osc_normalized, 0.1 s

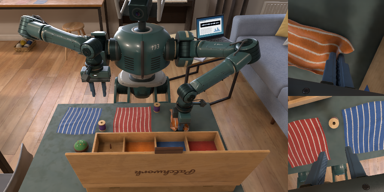R 324 -187 182, 0 0 -100, 0 -100 0, 35. L 370 171 19, -7 0 -100, 100 0 -7, 3. Base. Camera 1060 -9 746, -79 1 -62, 2 100 0

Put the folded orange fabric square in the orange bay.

[0.000, 0.000, 0.000, 0.000, 0.000, 0.000, 0.37, -0.008, 0.003, 0.048, -0.002, -0.034, -0.002, 0.96, 0.000, 0.000, 0.000]
